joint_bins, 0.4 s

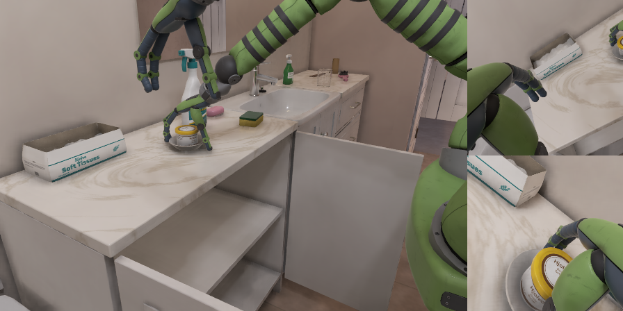R joints -28 57 -17 82 -52 11 54, 787 -10 858, 8 2 -100, 98 17 9, 118, tips 15 -28 141, 23 110 144, 6 110 144. L joints -2 0 3 117 -39 31 26, 554 281 1093, 0 0 -100, -100 0 0, 118, tips 15 27 141, 23 -110 144, 6 -110 144. Torso joints 429. Camera 177 723 1206, 49 -79 -38, -85 -53 0

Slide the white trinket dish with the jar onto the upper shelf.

128 128 128 128 128 128 128 239 128 133 129 128 122 128 128 122 128 128 128 128 128 128 128 128 255 128 128 128 128 128 128 128 128 128 128
